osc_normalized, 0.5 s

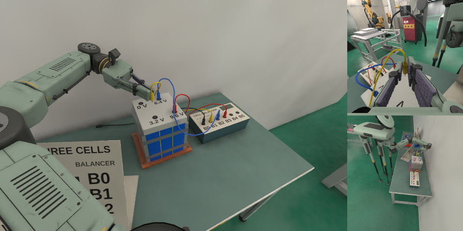R 659 -47 295, -65 -69 -30, -70 71 -12, 12. Base. Head -15 41. Camera 237 -22 554, 73 -19 -66, -26 -97 0

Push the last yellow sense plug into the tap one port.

[-0.132, -0.004, -0.188, 0.016, 0.179, 0.398, 1.00, 0.000, 0.000, 0.000, 0.000, 0.000]
